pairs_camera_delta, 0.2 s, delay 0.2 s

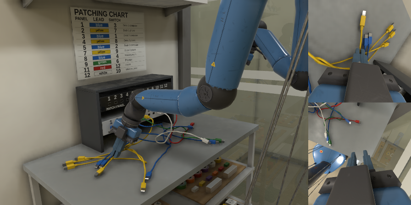R 378 -126 1165, -30 85 43, 14 -41 90, 24. L -140 187 917, -41 89 21, -83 -46 30, 4. Base. Camera 437, -4 -97 -24

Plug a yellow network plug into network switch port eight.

R: position x=+0 y=+0 z=+0 | L: position x=+7 y=+1 z=-5 rotation rx=+3.8 ry=-7.0 rz=+8.0 grip=-4 | base forward=+0 left=+0 turn_left=+0.0
